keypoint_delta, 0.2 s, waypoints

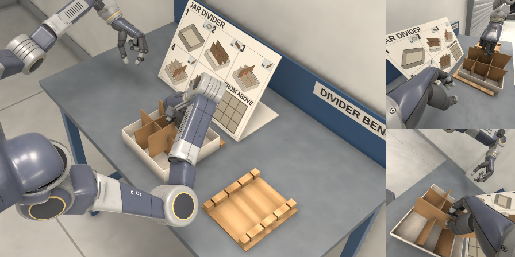R -46 955 944, -2 100 1, -64 -2 77, 0, tips 14 39 124, 23 54 125, 6 54 124, -10 43 56, -22 42 51. L -194 919 1203, -2 85 -53, -100 -1 1, 21, tips 15 -29 125, 24 -65 126, 7 -65 125, -10 -41 66, -21 -39 60. Base. Camera 1074, 0 72 70, 100 0 0

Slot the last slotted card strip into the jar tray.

R499506500t500504499i500498499m500497499r500500500l500500500 L500500500t500500500i500500500m500500500r500500500l500500499 B500500500
